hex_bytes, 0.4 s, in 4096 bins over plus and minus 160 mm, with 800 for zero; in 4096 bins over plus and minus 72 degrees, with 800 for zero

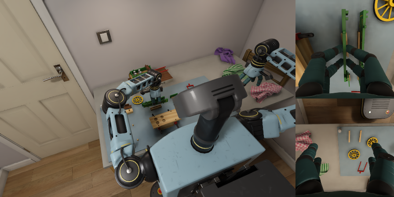R 492 594 599, 0 100 0, -94 0 -33, 112, tips 19 -66 131, 19 66 131, -19 66 131, -19 -66 131. L -10 748 648, 0 100 0, -22 0 97, 0, tips 19 7 130, 19 -8 130, -19 -7 131, -19 8 130. Base. Camera 1629, -6 74 67, 100 8 0

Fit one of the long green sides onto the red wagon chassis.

8008008008008008000008008008008008008008008008008008008007D37856E5808801BB3FFF800800800800800800800800800800800800800800800
